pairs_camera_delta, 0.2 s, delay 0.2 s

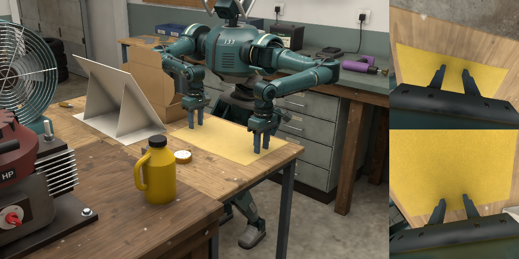R 5 -22 1613, 1 92 40, -71 29 -64, 40. L 235 64 1407, 1 92 40, -71 29 -65, 40. Base. Camera 637, -1 -92 -40

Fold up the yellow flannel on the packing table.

R: position x=+0 y=+3 z=+1 rotation rx=-0.1 ry=+0.2 rz=+0.1 grip=-19 | L: position x=+0 y=+4 z=+2 rotation rx=+0.0 ry=+0.5 rz=+0.2 grip=-20 | base forward=+0 left=+0 turn_left=+0.0
